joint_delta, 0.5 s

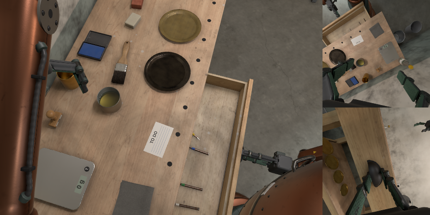R joints 11 49 -83 84 -127 -56 -107, 315 -110 48, 71 70 0, 0 0 100, 32. L joints 98 78 -61 87 108 -115 36, 565 425 624, 0 0 -100, 0 100 0, 138. Torso joints 480. Camera 255 340 1113, 36 -21 -91, -48 -88 2

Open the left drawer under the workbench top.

R483523493507488476505468 L500501500502500500501500
